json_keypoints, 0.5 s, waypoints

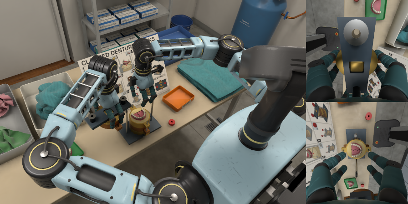R 488 -6 211, -1 -1 -100, -100 5 1, 49, tips 19 -33 131, 19 33 131, -19 33 131, -19 -33 131. L 479 155 221, 0 0 -100, 100 7 0, 77, tips 20 46 131, 19 -47 131, -19 -48 131, -19 47 132. Base. Camera -21 401 900, 50 -46 -74, -62 -78 7
{"right": {"points": [488.9, -4.9, 331.2, 522.5, -7.5, 210.9, 453.3, -4.0, 211.5], "thumb": [18.6, -32.8, 131.4], "index": [18.6, 32.7, 131.2], "middle": [-18.6, 33.1, 131.3], "ring": [-18.6, -33.1, 131.3]}, "left": {"points": [478.3, 155.1, 340.6, 526.9, 158.0, 220.8, 430.6, 151.4, 220.5], "thumb": [19.7, 45.6, 130.8], "index": [18.6, -47.1, 131.4], "middle": [-18.6, -47.6, 131.4], "ring": [-18.6, 46.9, 131.6]}, "base": [0.0, 0.0, 0.000]}

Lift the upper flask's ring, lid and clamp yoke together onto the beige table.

{"right": {"points": [490.8, 0.8, 329.3, 525.6, -0.9, 209.3, 456.0, 2.6, 209.3], "thumb": [18.6, -33.5, 131.7], "index": [18.6, 33.0, 131.2], "middle": [-18.6, 32.8, 131.2], "ring": [-18.6, -34.0, 131.6]}, "left": {"points": [479.1, 189.5, 204.6, 519.5, 193.8, 84.6, 438.8, 184.0, 84.6], "thumb": [18.6, 17.6, 127.0], "index": [18.6, -3.4, 123.2], "middle": [-18.6, -4.2, 123.1], "ring": [-18.6, 3.4, 122.7]}, "base": [0.0, 0.1, 0.000]}
